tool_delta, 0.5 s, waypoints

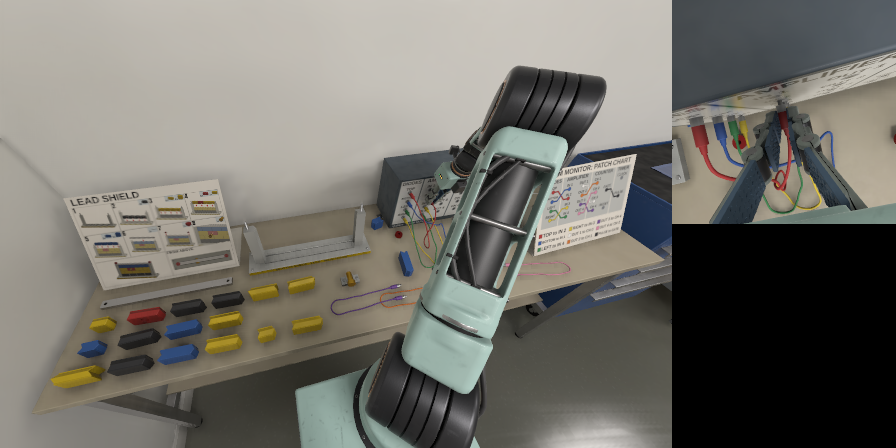R 344 553 660, -8 93 36, 98 0 22, 10. Base. Head -14 46. Camera 706, 0 72 70, 100 0 0

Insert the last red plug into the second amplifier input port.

R515500504500501500490 B500500500 E500500
